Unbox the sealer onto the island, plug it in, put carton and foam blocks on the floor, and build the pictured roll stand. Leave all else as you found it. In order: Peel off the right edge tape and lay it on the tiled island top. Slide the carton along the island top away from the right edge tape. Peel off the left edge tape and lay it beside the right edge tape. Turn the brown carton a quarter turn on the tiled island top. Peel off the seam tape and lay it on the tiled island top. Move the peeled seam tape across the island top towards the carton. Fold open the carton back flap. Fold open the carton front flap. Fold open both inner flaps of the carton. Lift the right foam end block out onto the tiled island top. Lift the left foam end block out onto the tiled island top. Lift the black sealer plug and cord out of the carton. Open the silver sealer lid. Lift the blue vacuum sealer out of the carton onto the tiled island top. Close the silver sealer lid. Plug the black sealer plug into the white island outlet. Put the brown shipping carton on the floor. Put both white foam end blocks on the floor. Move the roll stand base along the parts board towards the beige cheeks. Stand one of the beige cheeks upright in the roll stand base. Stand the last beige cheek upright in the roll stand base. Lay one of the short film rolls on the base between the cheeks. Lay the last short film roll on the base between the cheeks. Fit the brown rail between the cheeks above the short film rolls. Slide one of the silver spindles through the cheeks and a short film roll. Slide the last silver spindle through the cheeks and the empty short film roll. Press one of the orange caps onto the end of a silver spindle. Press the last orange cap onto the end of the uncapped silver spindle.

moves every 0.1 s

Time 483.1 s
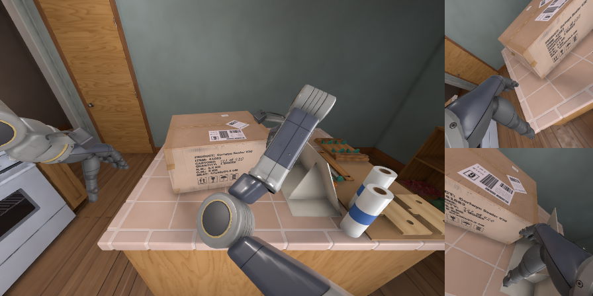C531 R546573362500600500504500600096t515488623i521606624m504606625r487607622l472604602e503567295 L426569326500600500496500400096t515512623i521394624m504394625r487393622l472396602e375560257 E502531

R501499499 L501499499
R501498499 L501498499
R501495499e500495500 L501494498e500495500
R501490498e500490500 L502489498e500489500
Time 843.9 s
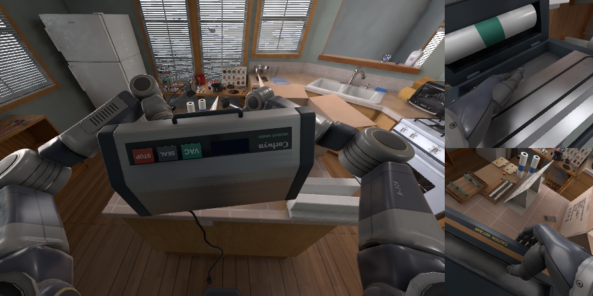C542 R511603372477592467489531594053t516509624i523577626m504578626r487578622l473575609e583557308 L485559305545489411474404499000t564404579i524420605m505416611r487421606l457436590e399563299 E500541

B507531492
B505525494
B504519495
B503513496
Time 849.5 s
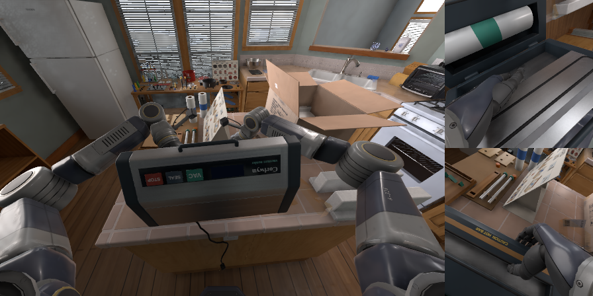C541 R510619372477592470489528595053t516511624i522578626m504579626r487579622l473576609e585566308 L485576305545487411470405499000t564404579i523420605m505416611r487422606l456437590e398575295 E500541

R501522496e492514502 L499530495
R501521496e491515502 L499530495l506508497
R501521496e491513502 L499530496r499500500
R502519496e491511502 L500528496
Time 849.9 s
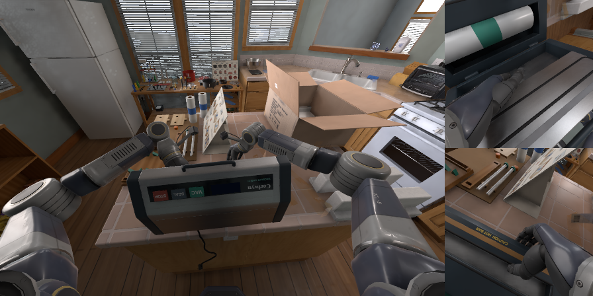C541 R510636372477593470489528595053t516511624i522579626m504579626r487579622l473576609e584574308 L484593305545487411470405499000t564404579i523420605m505416611r487421606l456437590e397583293 E500541

R502516496e490512502 L500525496
R501508497e491507502 L500516496
R501500497e491504503 L500508496
R501496497e491504503 L500504496i500500501l507508496
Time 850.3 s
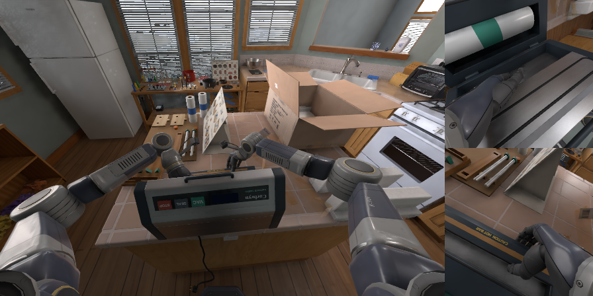C541 R510645372477593470489528595053t516511624i522579626m503580626r487579622l473576609e583578307 L484603305545487411470404499000t564404579i523420605m505416611r487421606l456437590e398587291 E500541

R501496497e492501503 L500504496
R501497497e492501503 L500505496
R502498498e492502503 L500505497i500501499
R502499498495499500500e491502503 L499505498
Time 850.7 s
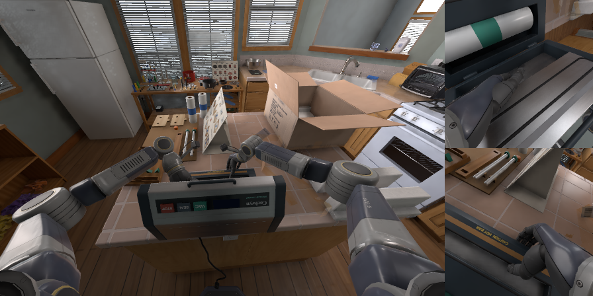C541 R510648372476593471489527596054t516511624i522579626m504580626r487579622l473576609e583580307 L484606305545487412471404499000t564404579i523419606m505416611r487421606l457437590e398588291 E500541

R502499498e491502503 L498506498
R501499498e490502504 L498506498l505506496
R502500498e490502504 L498505499i500502499
R502501498e490501504 L499503500i500502499l505505497
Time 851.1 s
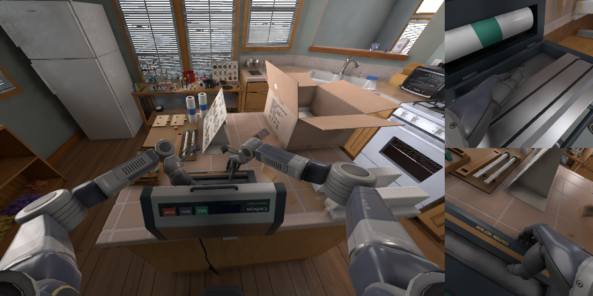C541 R510650373475593472489526596054t516510624i522579626m504580625r487579622l473575609e582582308 L484610306545488412471404499000t564404579i523419605m505416611r487421606l458438590e398590292 E500541

Re490501504 L499500500
Re490501504 Ll504503498
Re491499504 Li500500501l504502499
Li500499501l503502499
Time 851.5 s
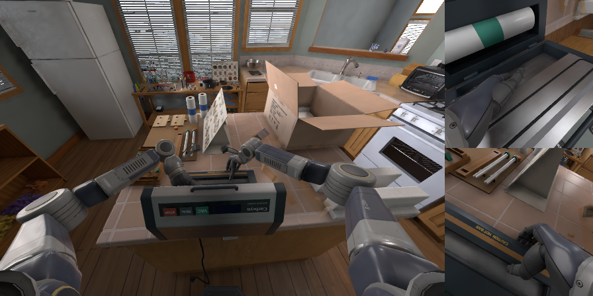C541 R510651373475593472489526596054t516510624i523579626m504579625r487579622l473575609e582582308 L483610306545488412472404499000t564404579i523420604m505416611r487421606l461439589e399590293 E500541

Ll503501500
Ll502501500
Ll502500500
Ll502500500
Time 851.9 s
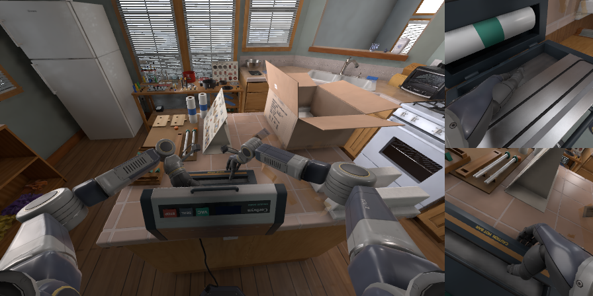C541 R510651373476593472488526596054t516510624i523579626m504579625r487579622l473575609e582582308 L483610306545489411473404499000t564404579i523420605m505416611r487421606l463437589e399589293 E500541

Ll501499501
R501509496495500499500t502541490i498477495m500487497r500495499l500498500 L501501499l501499501
Rt500510500i499494500m500497500r500499500l500499500 L500506502l501498501
Rt500499500i500502500m500502500r500502500l500501500 L499510506502500501500l503496501
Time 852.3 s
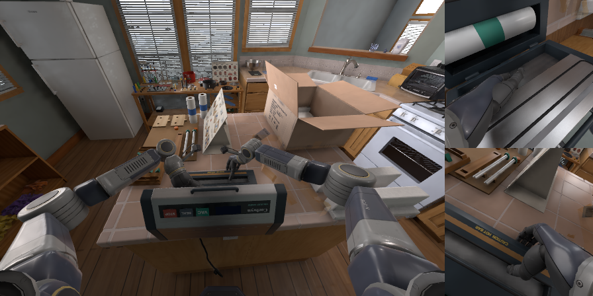C541 R510651374475593473489525596055t516509624i522578625m504579625r487578621l473575609e582582309 L483611307545489411474404498000t564404579i523420605m505416611r487421606l464436590e399590294 E500541

Rt500499500i500503500m500503500r500503500l500503500 L498509514506499502500l503496501
R501506496495499499500t500498499i500503500m500503500r500504500l500504500 L497504520511498504500l503497500
Rt500497499i500504500m500505500r500505500l500507500 L497496523516497505500
R501499496t499492499i500511499m500511500r500511500l500510500 L497486526520496505500
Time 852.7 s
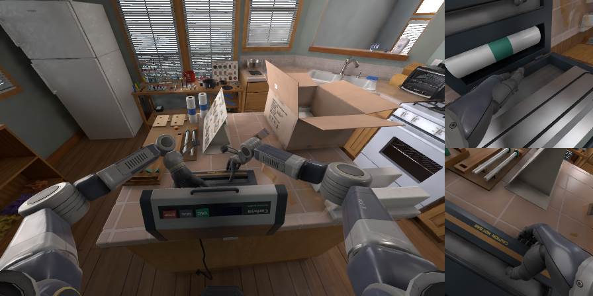C541 R510652373476592468488530595063t517505624i523582626m504583625r487582622l473579609e581583308 L482614314547502412478403486000t564404579i523420605m505416611r487421606l468432591e400586295 E500541

R501491498t498494500i499509500m500509500r500507500l500508500e499493502 L498469526521498504500e496468508
R501481501t498500501i499504500m500503500r500503500e500488504 L499456523521499503500e497463507
R501471503t499504501i499498500m500498500l500503499e500485504 L497451520520497502500e494465502
R499462502499500500500t500505501l499503499e500482504 L491453514516492502500e489469494
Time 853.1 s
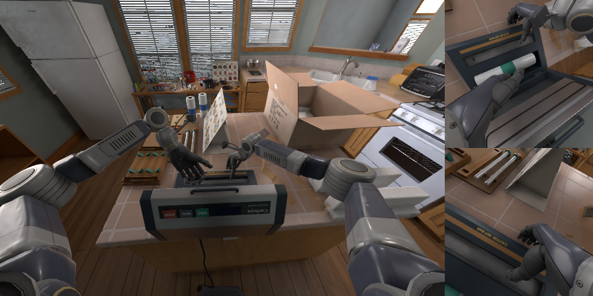C541 R510645373477592467488531594074t515501624i522591625m504591625r487590622l473589609e581578310 L481599327550535421485414452000t564404579i523420605m505416611r487421606l468431591e397571297 E500541

R498452499498499500500e499477505 L480462502509485503500e478477480
R496446496498499499500e498473505 L471471491503479503500e471485467
R495444495497499499500e496472504 L467478486499476502500e468490462
R496445494496500500500 L465483484497476501500e472493458
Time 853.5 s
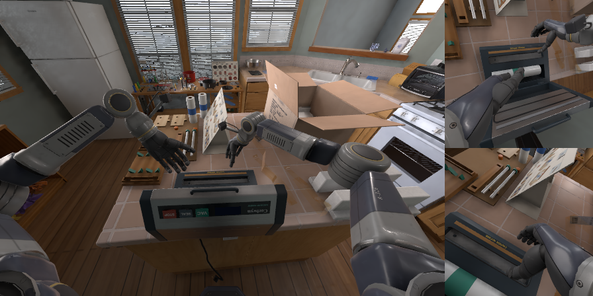C541 R509622373478591464488534593070t515504625i521589625m504589625r487590622l472591608e581566311 L470585326568544442505418444000t565404579i523420605m505416611r487421606l468431591e385562284 E500541

R501446492496502501500e496485503 L463487485497476502500e475494455
R509450487495506502500e507479496 L462490486497476502500e478494453
R521460478493513505500e522477489 L461492485497477502500e482495452
R531467471491518506500e535486481 L459493484497477502500e488496450
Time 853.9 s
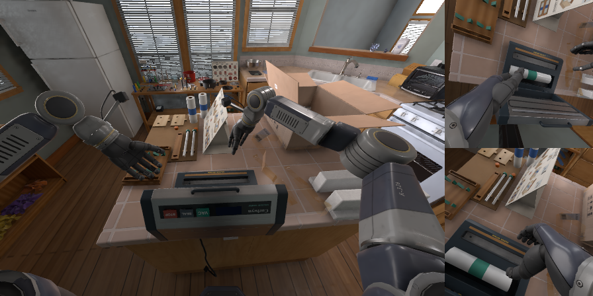C541 R511603368473588460494540592070t515504625i521589625m504589625r487590622l472591608e587556309 L456581322583544465524416452000t565404579i523420605m505416611r487421606l468431591e375560262 E500541

R536476467490521507500e539494476 L457495483497477503500e491497449
R537482466490522508500e540498472 L454497483497477503500e496499450
R536485468490522508500e538500469 L452500484498477502500e500500449
R536487469490522508500e535502467 L454501485498479502500
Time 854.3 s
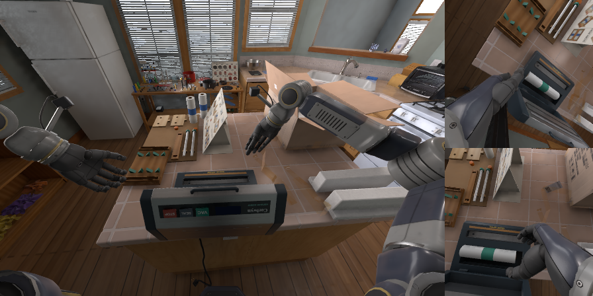C541 R526591353448576462520555581070t515504625i521589625m504589625r487590622l472591608e604554297 L432580316589546499544416470000t565404579i523420605m505416611r487421606l468431591e372560238 E500541

R537488470490523508500e533501463 L463501487498483502500
R538490470490523507500 L475501490498488501500
R538491471490522507500 L488500495499494501500
R538492472490522508500
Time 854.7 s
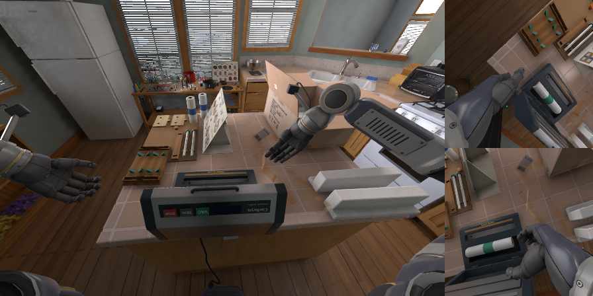C541 R542586341428564474539569562070t515504625i521589625m504589625r487590622l472591608e618555279 L420580313586548515550416481000t565404579i523420605m505416611r487421606l468431591e374560227 E500541

R538494473490522508500e521506455
R538495473490521507500e517505455
R538496473490521507500e513504454
R536497474491520507500
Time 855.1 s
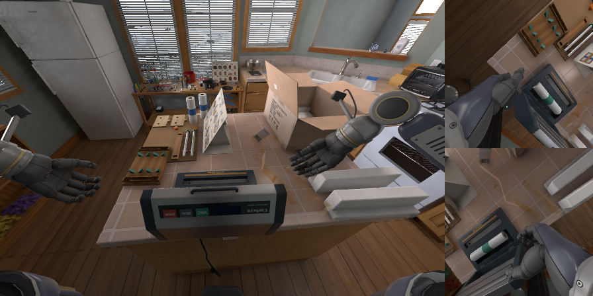C541 R556584331416554489546580539070t515504625i521589625m504589625r487590622l472591608e626558258 L420581313586548515551416481000t565404579i523420605m505416611r487421606l468431591e374560227 E500541

R530497479493517506500
R521498486495512504500
R510499493497505502500
R502500498499501500500
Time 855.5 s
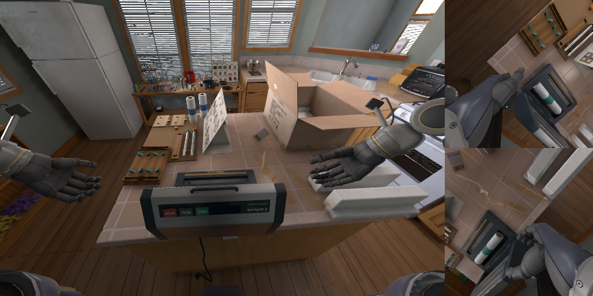C541 R568582324411546505546586520070t515504625i521589625m504589625r487590622l472591608e627560246 L420580313586549515551416481000t565404579i523420605m505416611r487421606l468431591e374559228 E500541

hold
hold
hold
R500499498
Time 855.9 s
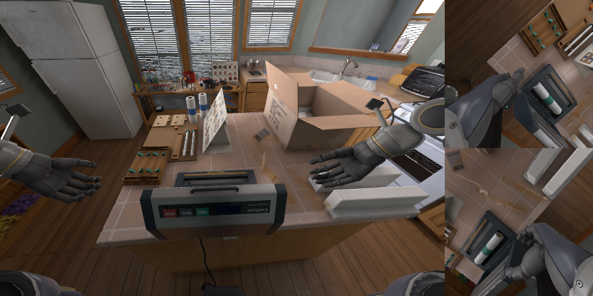C541 R568582324412547505547586520070t515504625i521589625m504589625r487590622l472591608e628560246 L420580313586549515551416481000t565404579i523420605m505416611r487421606l468431591e374559227 E500541

L500499497
L500499497
hold
hold
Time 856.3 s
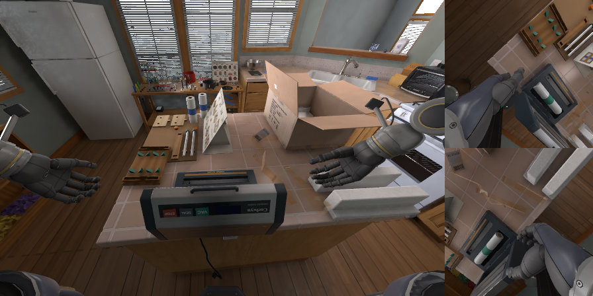C541 R568582324412547505547586520070t515504625i521589625m504589625r487590622l472591608e627559246 L420580313586549515551416481000t565404579i523420605m505416611r487421606l468431591e374559227 E500541

hold
hold
hold
hold
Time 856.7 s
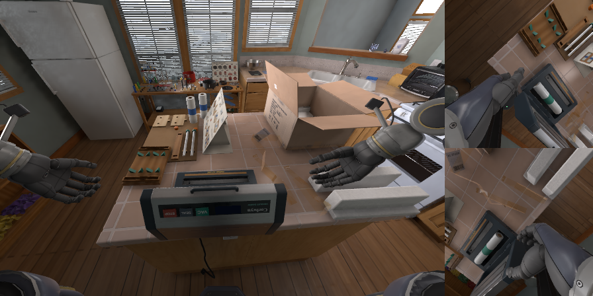C541 R568582324412547505547586520070t515504625i521589625m504589625r487590622l472591608e627559246 L420580313586549515551416481000t565404579i523420605m505416611r487421606l468431591e374559227 E500541

hold
hold
hold
hold
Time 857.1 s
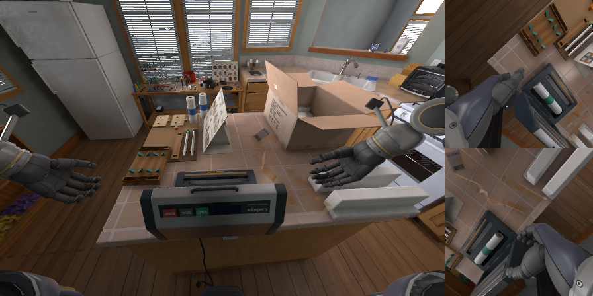C541 R568582324412547505547586520070t515504625i521589625m504589625r487590622l472591608e627559246 L420580313586548515551416481000t565404579i523420605m505416611r487421606l468431591e374559227 E500541

hold
hold
hold
hold
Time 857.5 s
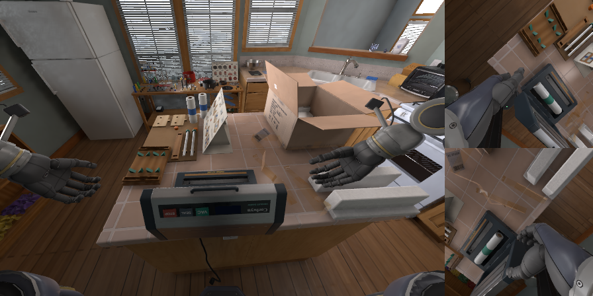C541 R568582324412547505547586520070t515504625i521589625m504589625r487590622l472591608e627560246 L420580313586548515551416481000t565404579i523420605m505416611r487421606l468431591e374559227 E500541

hold
hold
hold
hold
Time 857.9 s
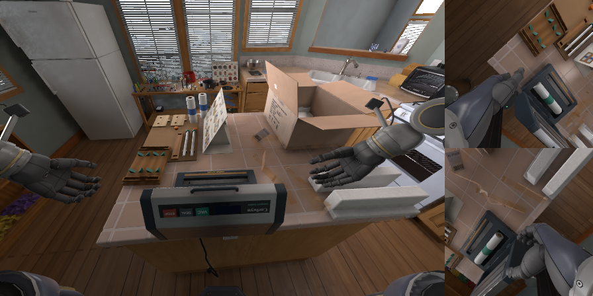C541 R568582324412547505547586520070t515504625i521589625m504589625r487590622l472591608e627559246 L420580313586549515551416481000t565404579i523420605m505416611r487421606l468431591e374559227 E500541

hold
hold
hold
hold
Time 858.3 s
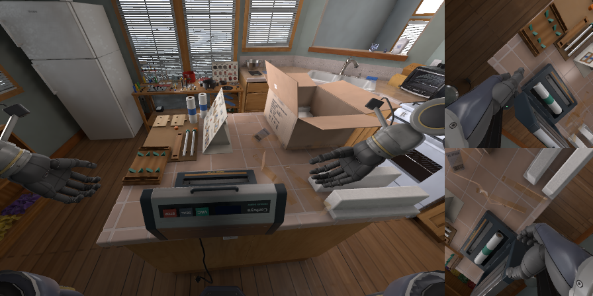C541 R568582324412547505547586520070t515504625i521589625m504589625r487590622l472591608e627559246 L420580313586548515551416481000t565404579i523420605m505416611r487421606l468431591e374559227 E500541

hold
hold
hold
hold
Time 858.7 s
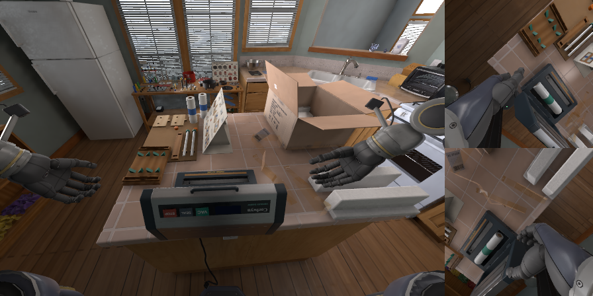C541 R568582324412547505547586520070t515504625i521589625m504589625r487590622l472591608e627559246 L420580313586549515551416481000t565404579i523420605m505416611r487421606l468431591e374559227 E500541

hold
hold
hold
hold
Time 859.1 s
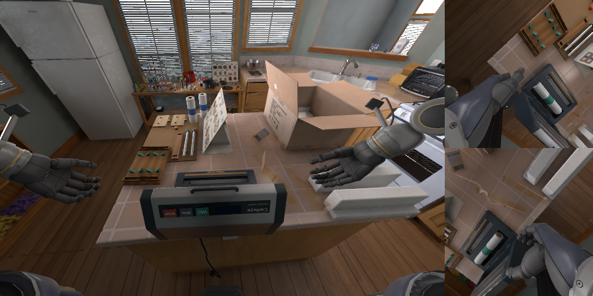C541 R568582324412547505547586520070t515504625i521589625m504589625r487590622l472591608e627559246 L420580313586549515551416481000t565404579i523420605m505416611r487421606l468431591e374559227 E500541

hold
hold
hold
hold
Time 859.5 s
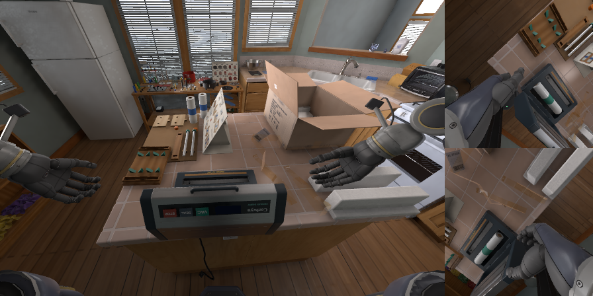C541 R568582324412547505547586520070t515504625i521589625m504589625r487590622l472591608e627559246 L420580313586549515551416481000t565404579i523420605m505416611r487421606l468431591e374559227 E500541

hold
hold
hold
hold
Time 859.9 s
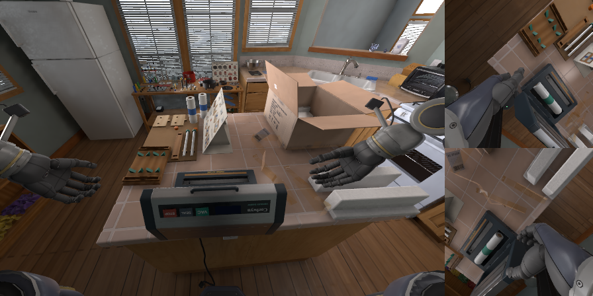C541 R568582324412547505547586520070t515504625i521589625m504589625r487590622l472591608e627559246 L420580313586549515551416481000t565404579i523420605m505416611r487421606l468431591e374559227 E500541

hold
hold
hold
hold
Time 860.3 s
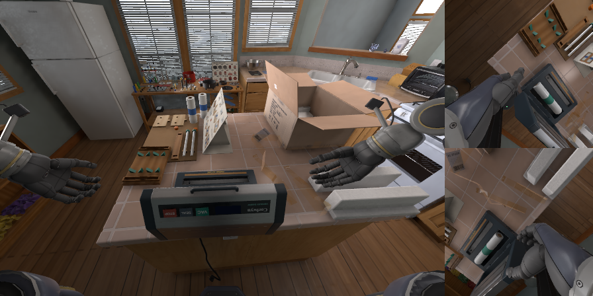C541 R568582324412547505547586520070t515504625i521589625m504589625r487590622l472591608e627559246 L420580313586548515551416481000t565404579i523420605m505416611r487421606l468431591e374559227 E500541

Li500499501
Lt499498499i500487506m500495503r500498501
Lt497496498i501467508m500472509r499484507l499494504
Lt495495497i503451498m500448503r498460507l497477508
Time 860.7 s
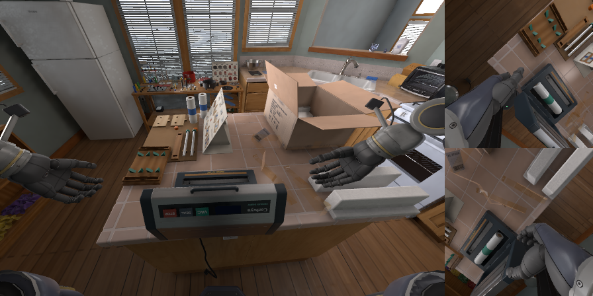C541 R568582324412547505547586520070t515504625i521589625m504589625r487590622l472591608e627559246 L420580313586549515551416481000t564403579i523410610m505412614r486420607l468431591e374559227 E500541

Lt495495496i503456486m500448492r497446494l494459502
Lt494495497i502477488m500467487r497458487l494459492
Li501491493m500485489r498477486l496473487
Lt497499500i500501501r499491492l498489492
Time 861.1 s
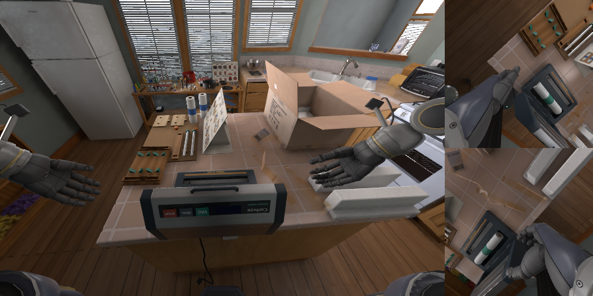C541 R568582324412547505547586520070t515504625i521589625m504589625r487590622l472591608e627559246 L420580313586548515551416481026t557397574i527360600m505352608r483359602l461382590e374559227 E500541

Lt503506506i499529516m500516510r500502502
Lt502515514i496579509m500570518r502542521l501516512
Lt494525521i494591469m500603483r506592506l508555516
Lt479531521i496559446m501581446r507595458l516579486
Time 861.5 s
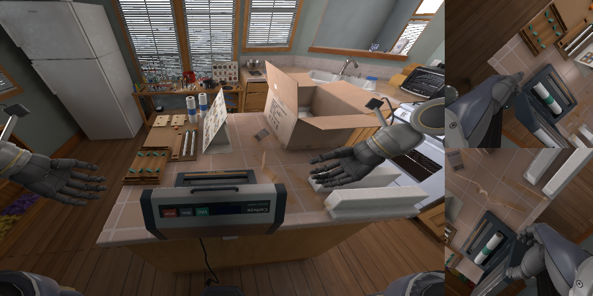C541 R568582324412547505547586520070t515504625i521589625m504589625r487590622l472591608e627559246 L420580313586548515551416481000t556411590i522441606m505426620r485408621l463403602e374559227 E500541

Lt478522514r505555441l515561457
Lt486511505l511524458
Lt495504500i500499496m500500493l504502480
Lt499503500m500499495r500499494l501500494
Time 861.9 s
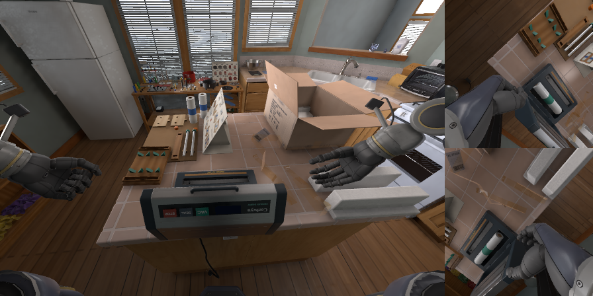C541 R568582324412547505547586520070t515504625i521589625m504589625r487590622l472591608e627559246 L420580313586549515551416481000t535432602i521458564m506460569r490463563l478464560e374559227 E500541

Ll500499495
Rt510506501i500507499m500502500 Lt499502500r500500498l500500498
Rt540528496i501519496m500517501r500507500l499502500 Lm500500499l500500498
Rt554553481i503538485m500538495r498525496l496508497 Ll500500499
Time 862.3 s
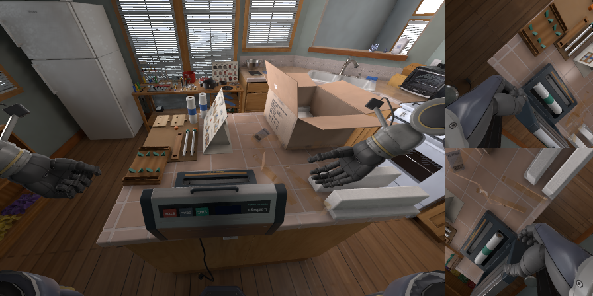C541 R568582324412547505547586520069t532513626i522598624m504595626r487592622l472592608e627559246 L420580313586549515551416481000t534435602i521458563m506459564r490463559l478463555e374559227 E500541

Rt541570463i504540478m500547486r497536490l492519489 Lr500499500l500499499
Rt502572454i504527482m501542478r496537483l491524483
Ri502512490m501521486r497524485l492521483
Rt486520486i501507493m500509492l495515486
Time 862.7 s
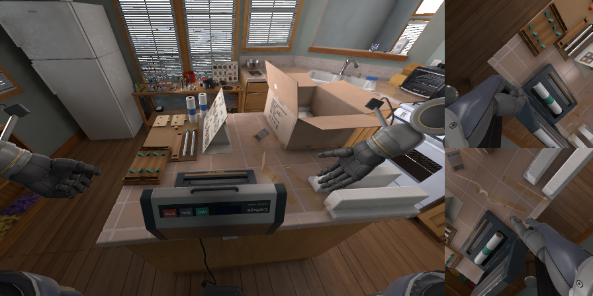C541 R568582324412547505547586520032t566597578i526638602m504649607r483636606l463615594e627559246 L420580313586549515551416481000t534435602i521458563m506460564r490462559l478462554e374559227 E500541

Rt492505499i500490507m500498502r499507494l497507492
Rt499492509i497442518m500466519r501487509l499500499
Rt495481518i495408491m500411510r504432516l504466517
Rt485472521i495423452m501399464r507400482l513427504
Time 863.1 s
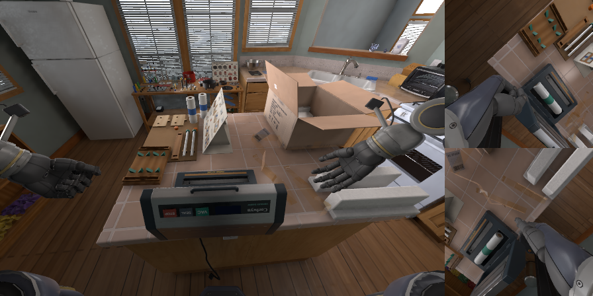C541 R568582324412547505547586520000t558593586i523576616m504604626r484613618l462611597e627559246 L420580313586549515551416481000t534435602i521458563m506460564r490462559l478462554e374559227 E500541

Rt478475517i498466448m501436441r506422447l516424467
Rt483483508m501481456r503470444l508457450
Rt491495500
Rt497496500i500500498m500500493
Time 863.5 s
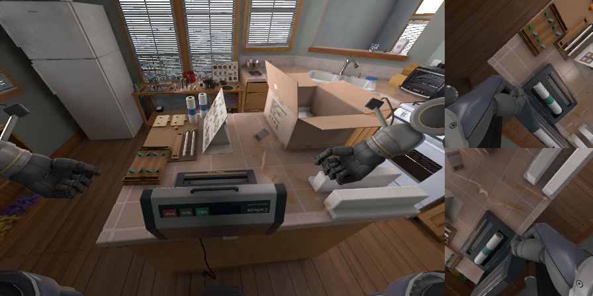C541 R568582324412547505547586520000t537569602i521542565m505539569r490537563l477536561e627559246 L420580313586548515551416481000t534435602i521458563m506460564r490462559l478462554e374559227 E500541

Rt499497501m500501495l501501497
Rm500501497
R499504497500500498500 L501505497499500502500
R498514492499501493500 L503515494498499506500
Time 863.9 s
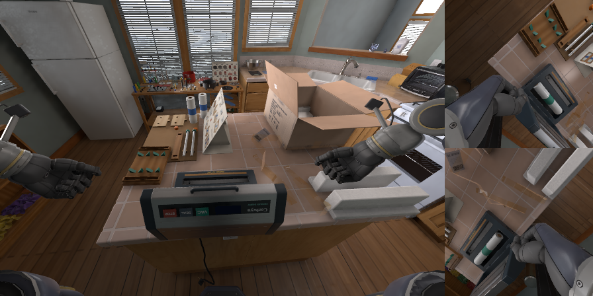C541 R567583323412548504548586520000t535566602i521542564m506540564r490537559l478538555e627559246 L420581312586550515552416481000t534435602i521458563m506460564r490462559l478462554e374559227 E500541

R496526487498502488500t499500500e500491494 L506527491496497511500
R494535482497503484500 L509538487494497515500
R493541480497503481500 L510545486493497518500
R493544479497503479500 L510547486493496519500e499485513
